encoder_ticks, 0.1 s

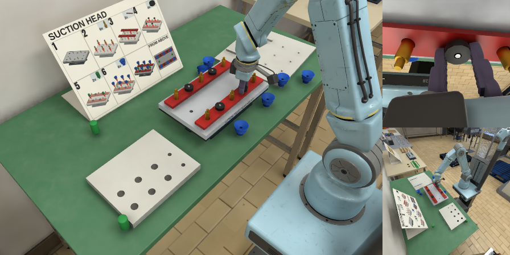R joints 1 23 -18 126 4 37 -56, 439 -102 104, 1 0 -100, 30 -95 0, 27. Torso joints 530. Base. Camera 31 583 769, 46 -50 -73, -74 -67 0
2054,2312,1846,3482,2091,2473,1416,27,530,0,0,2048

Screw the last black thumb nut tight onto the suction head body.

1989,2331,1767,3468,2151,2495,1658,0,530,0,0,2048
